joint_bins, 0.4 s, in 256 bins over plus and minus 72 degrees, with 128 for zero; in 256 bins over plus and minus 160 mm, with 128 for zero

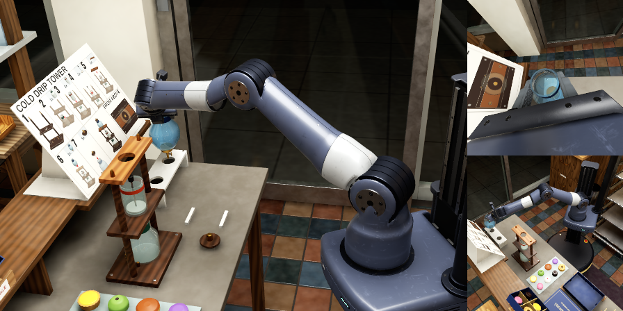R joints 50 66 35 -47 56 73, 427 -667 220, -18 -72 -67, -97 24 0, 50. Torso joints 499. Base. Camera 583 888 1031, -19 -82 -53, -96 27 -7

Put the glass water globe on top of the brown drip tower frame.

128 128 128 128 128 127 93 128 128 128 128
